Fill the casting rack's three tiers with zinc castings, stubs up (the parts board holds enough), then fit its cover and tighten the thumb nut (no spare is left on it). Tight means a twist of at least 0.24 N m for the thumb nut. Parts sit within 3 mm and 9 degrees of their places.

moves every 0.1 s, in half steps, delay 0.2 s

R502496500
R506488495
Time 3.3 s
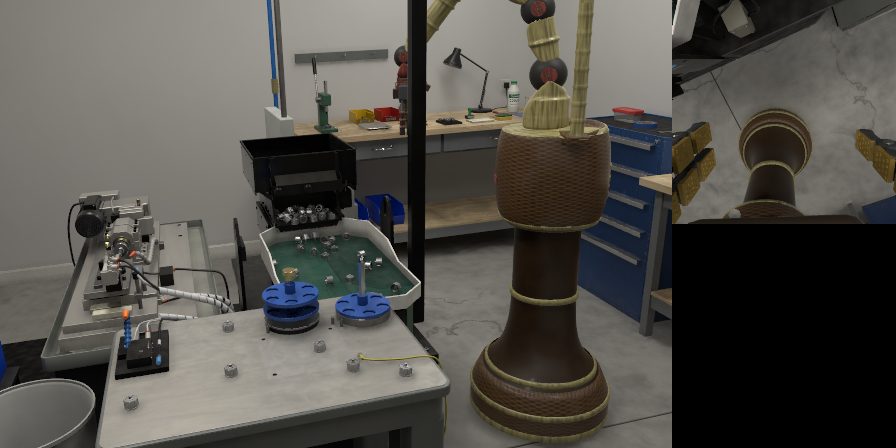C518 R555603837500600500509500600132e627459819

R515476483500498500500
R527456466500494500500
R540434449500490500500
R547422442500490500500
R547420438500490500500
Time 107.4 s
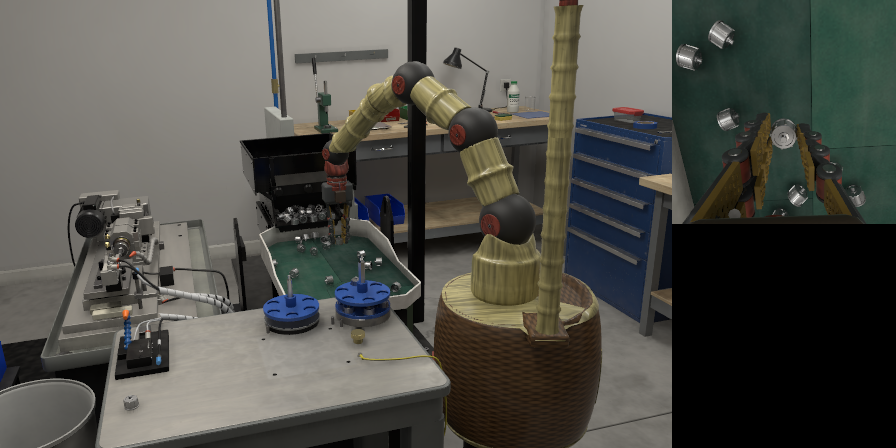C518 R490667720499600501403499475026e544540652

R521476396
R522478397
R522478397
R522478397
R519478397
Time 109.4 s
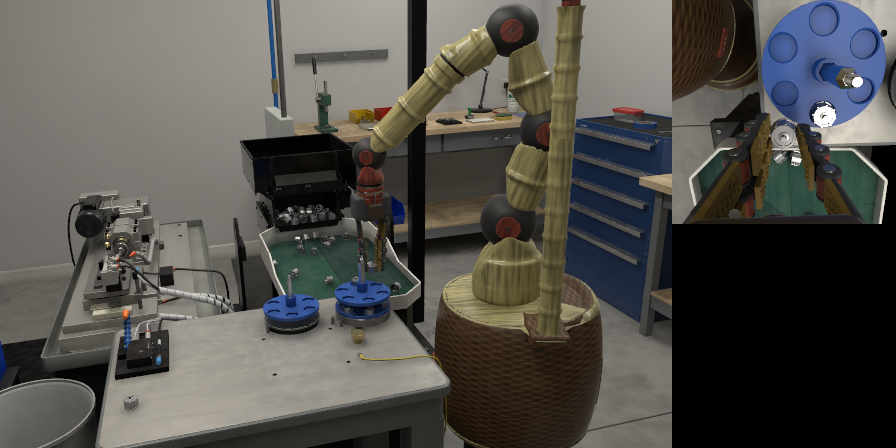C518 R512646610499600502404500473026e589510591

R503516490
hold
hold
hold
hold
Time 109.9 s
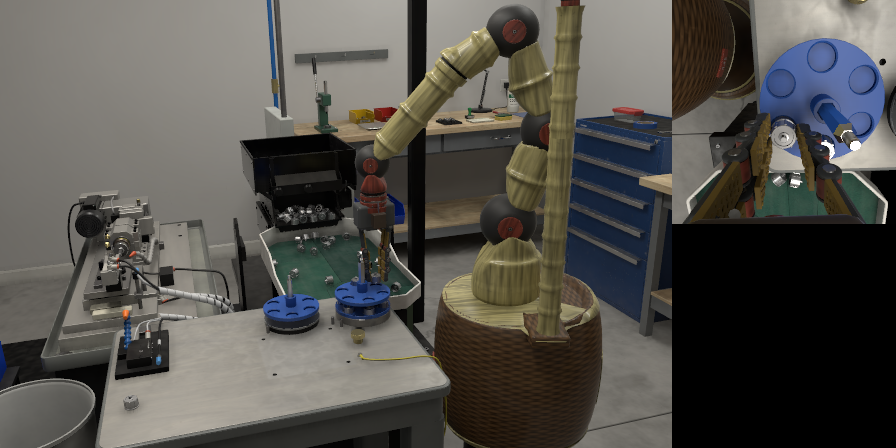C518 R513650603500600500404500472026e589510591

hold
R500498503
hold
R502498503
hold
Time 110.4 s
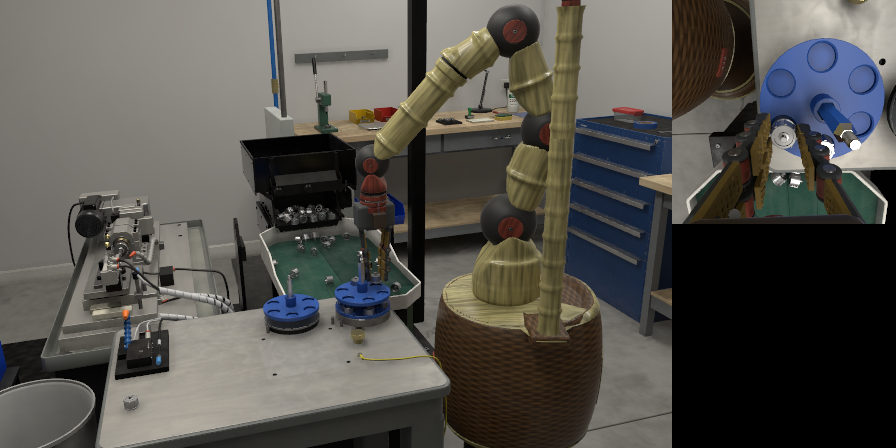C518 R513650603500600500404500472026e589510591

hold
R501506502
R501516502
R501518502
R501516502500498500510
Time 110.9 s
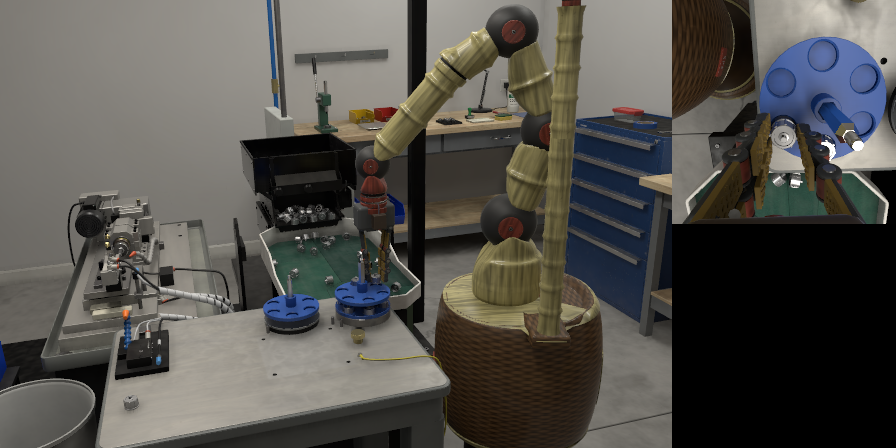C518 R513651603500600500404500472026e589510591

R504508502500498500509
hold
hold
hold
hold
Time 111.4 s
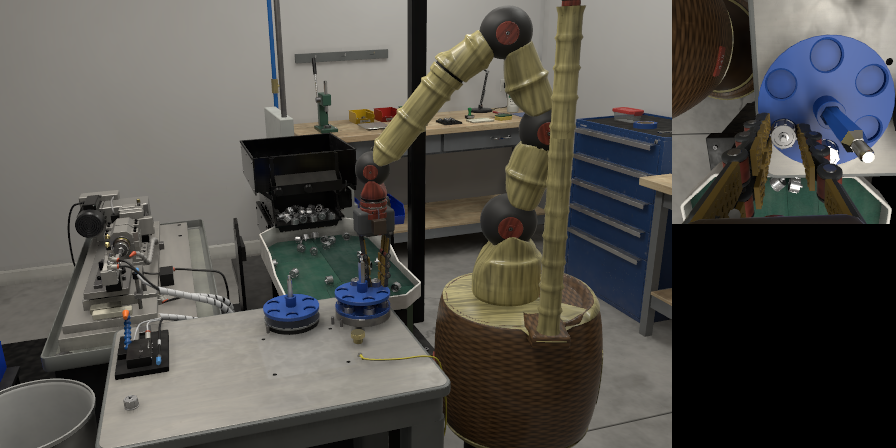C518 R513654604500600500404500472028e586511592

hold
hold
R503482500
R505466506500502500500
R512462531494512502500
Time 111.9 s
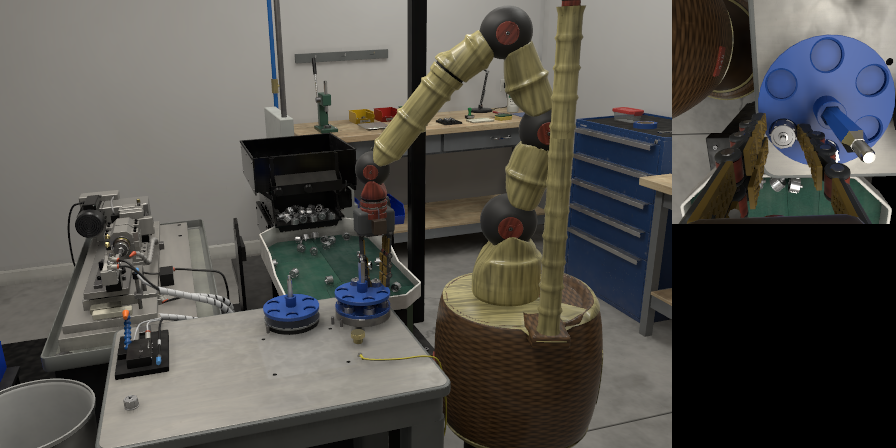C518 R513654604500600500404500472035e586511592

R521474560488520504500
R525498582484526505500
R530522591481530505503
R529534594481532505500
R530536595482532503500
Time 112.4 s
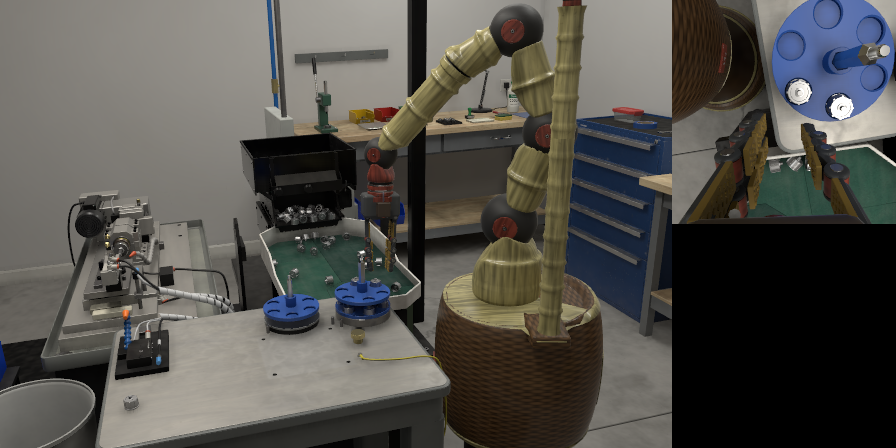C518 R517649617496599490401494488035e591510591

R534536593483532501500
R534534593482530499500
R532534594482530499500
R531538592480530497500
R529540586482528496500
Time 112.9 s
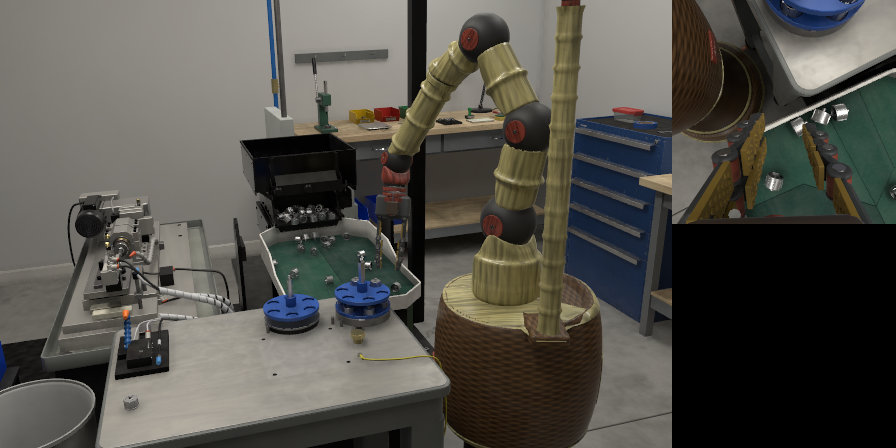C518 R525659643488595472402493518038e578513606

R526542576484524495500
R518542547489516496500
R509538518
R503522500502502499500
hold
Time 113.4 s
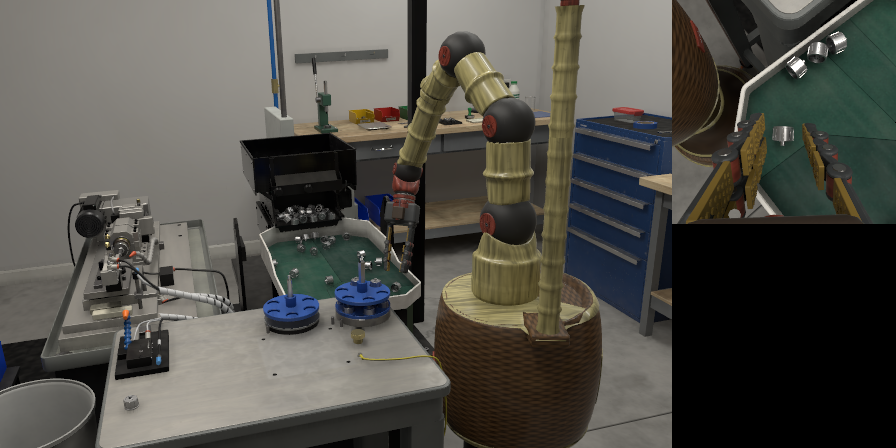C518 R531670662483590460408500539038e571523632

hold
hold
R502504499501504502500
R502514496501506502500
R502528496500508500500
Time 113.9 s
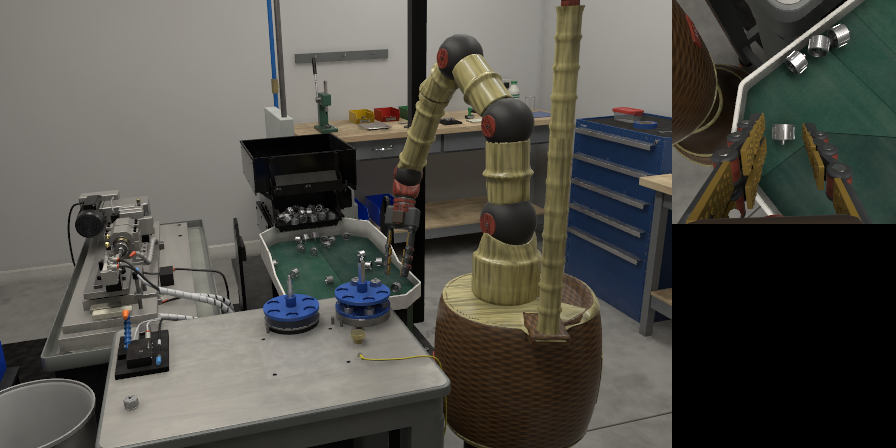C518 R531672662483591461408500540038e570525634

R502538496500506500500
R503536498500504500500
R503524498
R503510498
hold
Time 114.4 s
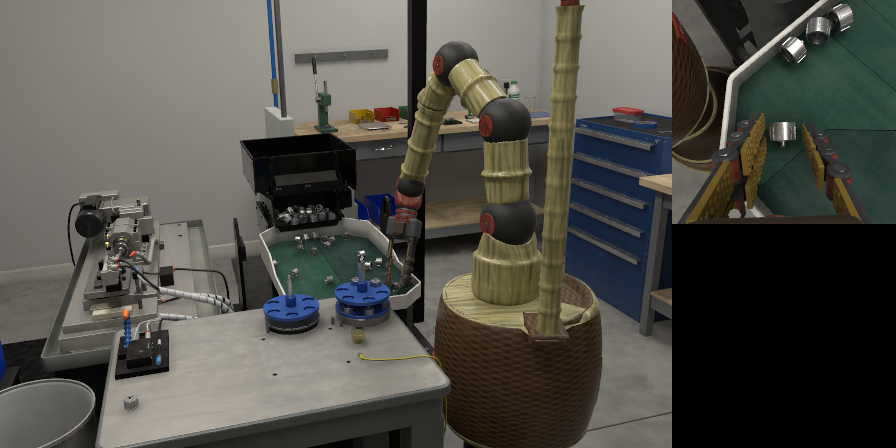C518 R531681662481590462410500544038e568529639

R500498497
R500498497500500500462
hold
hold
hold
hold
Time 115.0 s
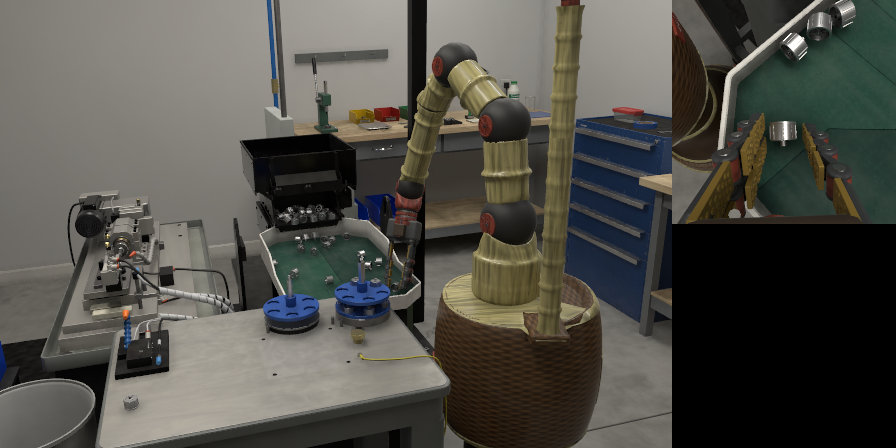C518 R531682662481591462410500544038e568530640

hold
R502498499
hold
hold
hold
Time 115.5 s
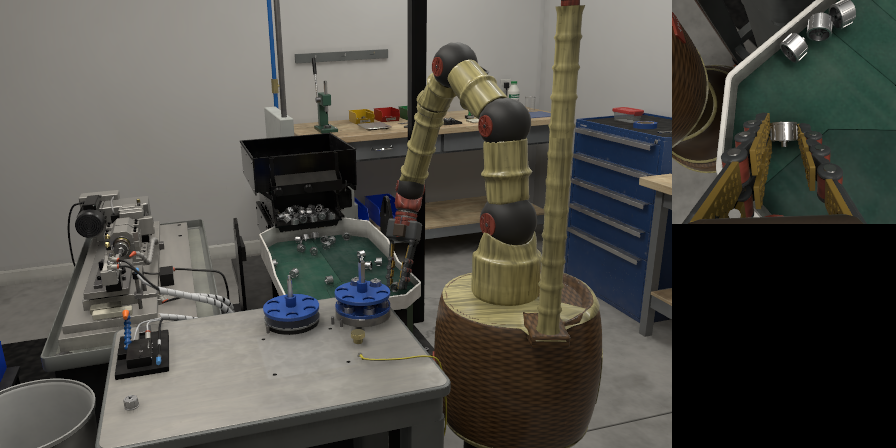C518 R531682662481591462410500544027e568530640

R502482499
R498464497503500500500
R483450491512500496500
R464448482520500490500
R449460479526500485500
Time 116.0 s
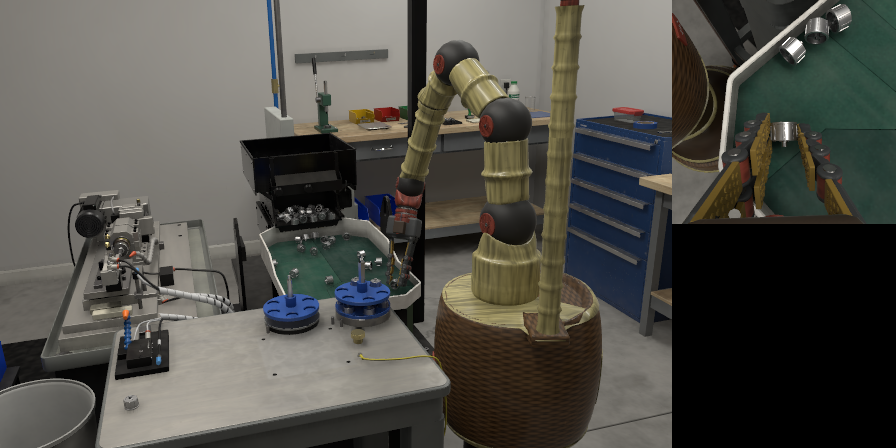C518 R531679662481591463411500545026e569527637

R443482476529500482500
R442492477531500484500
R440494478530500487500
R442494477530500487500
R442496474532500486500
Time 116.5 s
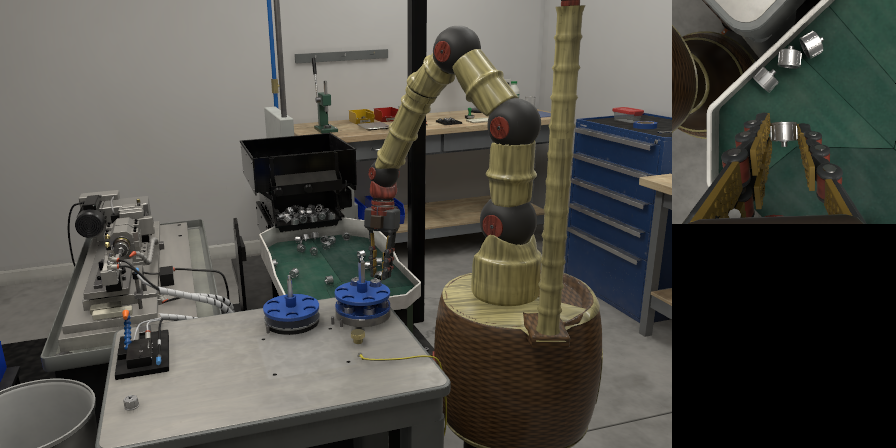C518 R517671656494599487410501545026e565520619

R440496475532500486500
R440496475532500486500
R440496478532500486500
R442498477533502484500
R440504478533502484500
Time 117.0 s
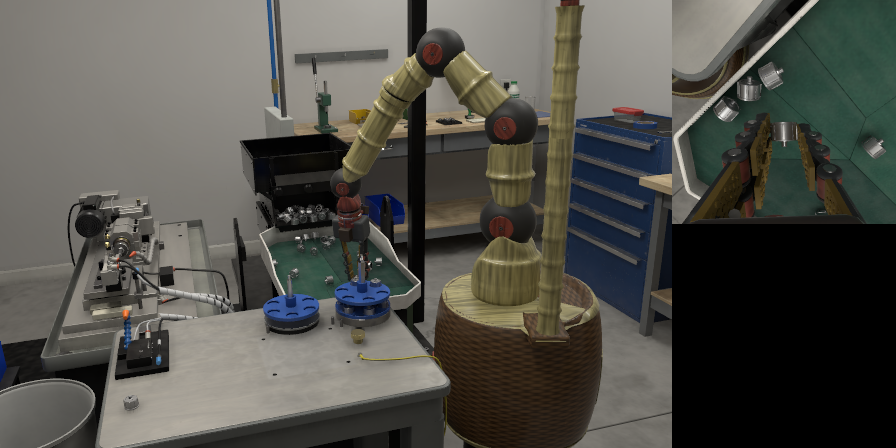C518 R500671650508598517410500544026e553521609

R443514478530500487500
R461528485521500491500
R481538492512500496500
R496538498
R500530500500500500511
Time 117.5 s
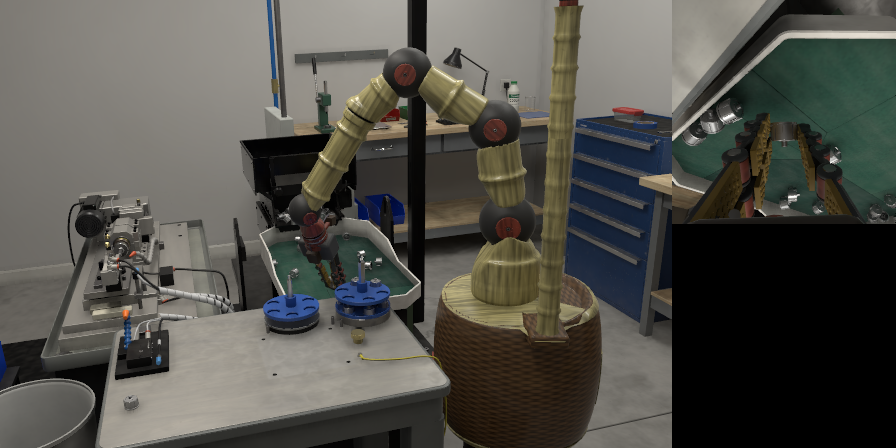C518 R485674644522588543411500545026e534531602

R503516500500500500500
R503504500
hold
hold
hold
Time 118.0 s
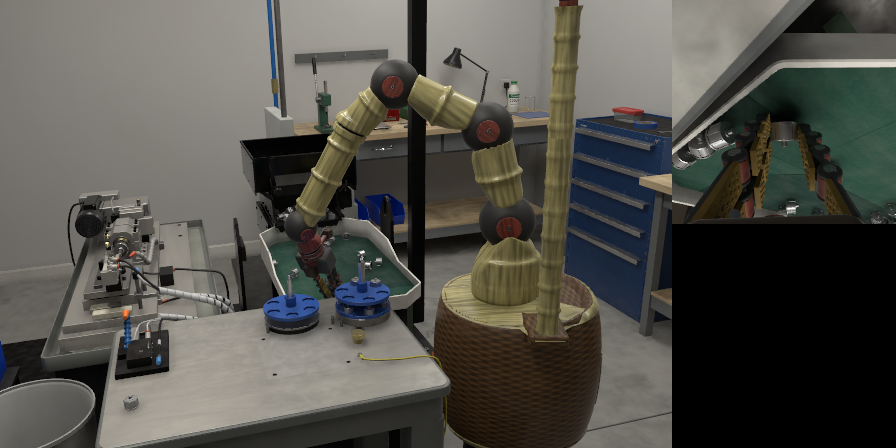C518 R484681643523586545411500545028e529536602

R503498500498500501500
R503498500492500503500
R503498500488500507500
R501496502479500511500
R500498500471500515500
